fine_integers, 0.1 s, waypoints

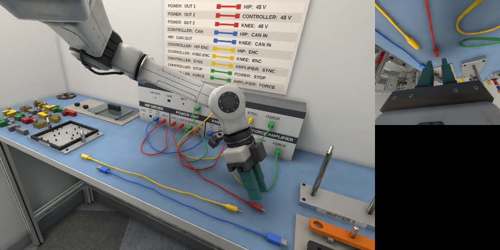R 643 -184 55, -11 -49 -86, 98 -20 -1, 23. Base. Camera 218 -197 407, 81 39 -44, 46 -89 4
64321,-18376,5466,21313,17428,-5815,2320,0,0,0

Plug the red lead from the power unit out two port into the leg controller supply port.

64327,-18338,2413,21247,17424,-5798,2320,14,-4,2
